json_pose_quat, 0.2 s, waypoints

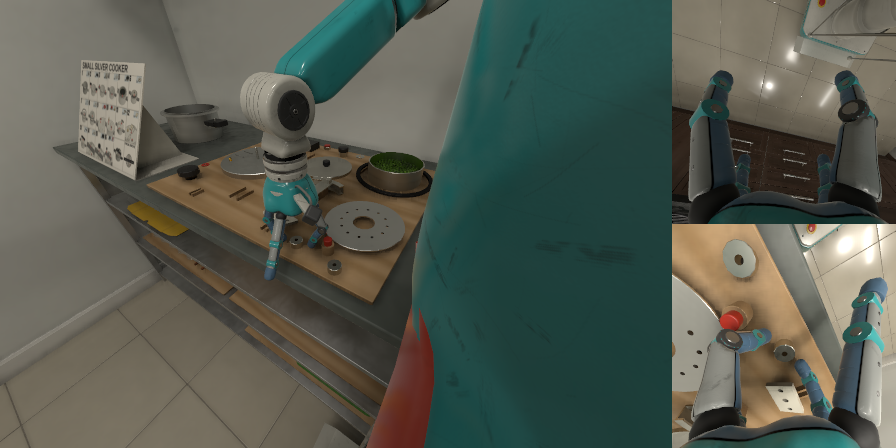R 331 -299 26, 0 0 -100, 97 23 0, 41, tips 0 -27 123, 91 0 113, 0 27 123, -96 0 109. L 299 298 169, 0 0 -100, -50 -87 0, 126, tips 0 73 123, 73 0 123, 0 -73 123, -73 0 123. Base. Head -60 38. Camera 119 -75 294, 39 -68 -62, -87 -50 0
{"right": {"position": [0.331, -0.299, 0.026], "rotation": [0.001, -0.620, -0.784, -0.001], "gripper": 0.041, "thumb": [0.000, -0.027, 0.123], "index": [0.091, 0.000, 0.113], "middle": [0.000, 0.027, 0.123], "ring": [-0.096, 0.000, 0.109]}, "left": {"position": [0.299, 0.298, 0.169], "rotation": [0.001, -0.966, 0.258, 0.000], "gripper": 0.126, "thumb": [0.000, 0.073, 0.123], "index": [0.073, 0.000, 0.123], "middle": [0.000, -0.073, 0.123], "ring": [-0.073, 0.000, 0.123]}, "base": [0.000, 0.000, 0.000], "head": [-1.046, 0.662]}

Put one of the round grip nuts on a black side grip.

{"right": {"position": [0.331, -0.298, 0.023], "index": [0.093, 0.000, 0.111]}, "head": [-1.044, 0.663]}
